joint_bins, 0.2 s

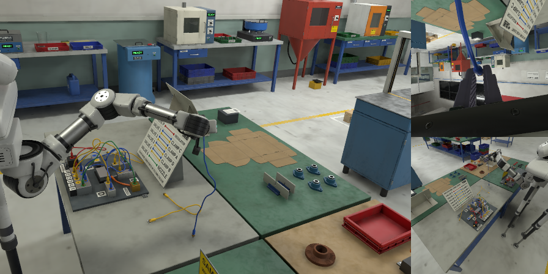R joints -31 121 97 85 -61 -109 67, 870 41 452, 43 79 -44, -90 41 -16, 13. Torso joints 684. Base. Camera 394 -1112 1003, 35 83 -43, 93 -36 5

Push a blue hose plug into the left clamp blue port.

128 128 128 128 128 128 128 0 128 128 128 128
